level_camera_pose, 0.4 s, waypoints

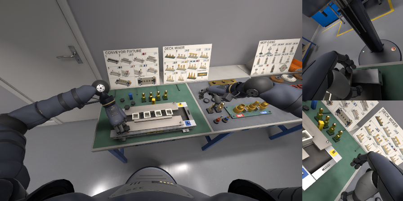R 309 432 349, 0 100 0, -42 0 91, 68, tips 15 5 124, 23 89 125, 7 88 126, -10 40 66, -21 39 60. L -173 502 235, 0 100 0, -59 0 81, 42, tips 15 -17 125, 23 -76 125, 8 -73 125, -10 -40 66, -21 -39 60. Base. Head 0 50. Camera 603, 0 77 64, 100 0 0
R577608337500600500458500591068t500500500i500500500m500500500r500500500l500500500 L457625309500600500441500581042t500500500i500500500m500500500r500500500l500500500 B500500500 E500500

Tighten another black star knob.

R578608337500600500458500591068m500501500 L465626306500600500441500581043t501500500m499497501r500499499
